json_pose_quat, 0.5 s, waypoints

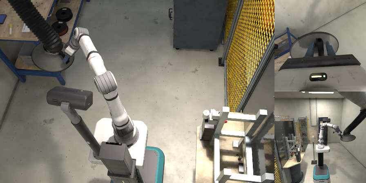R 374 371 618, -24 58 -78, -91 15 39, 38. Camera -544 -320 1944, 48 15 -87, 13 -99 -10
{"arm": {"position": [0.374, 0.371, 0.618], "rotation": [0.083, -0.569, 0.753, 0.320], "gripper": 0.038}}

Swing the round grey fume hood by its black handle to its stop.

{"arm": {"rotation": [0.086, -0.564, 0.756, 0.320], "gripper": 0.002}}
